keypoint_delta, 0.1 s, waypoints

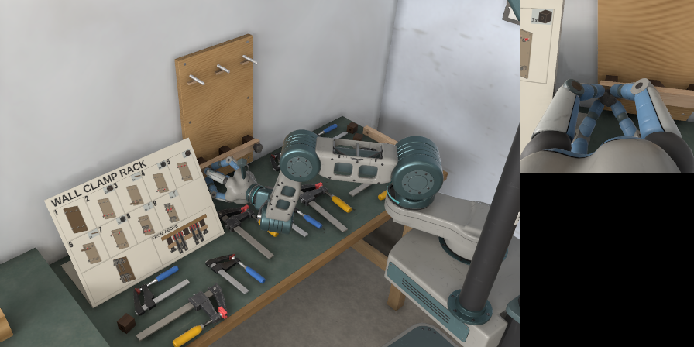R -138 997 1290, -74 8 66, 54 66 52, 23, tips 0 -20 157, 21 0 157, 0 23 157, -22 0 158. Base. Camera 1119, 0 61 79, 100 0 0

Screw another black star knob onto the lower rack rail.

R500502502510507510490493490t500510495i482497491m501483492r522497489 B500500500
